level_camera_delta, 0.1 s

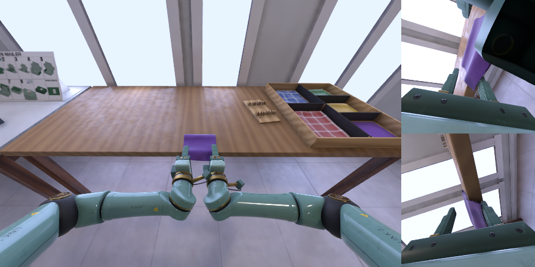R 53 439 362, -1 15 99, -5 99 -15, 58. L -57 438 362, 1 16 99, 5 99 -16, 43. Base. Head 0 42. Camera 448, 0 67 74, 100 0 0

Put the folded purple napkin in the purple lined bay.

R500501499502500500480 L500501498503500500496 B500500500 E501500
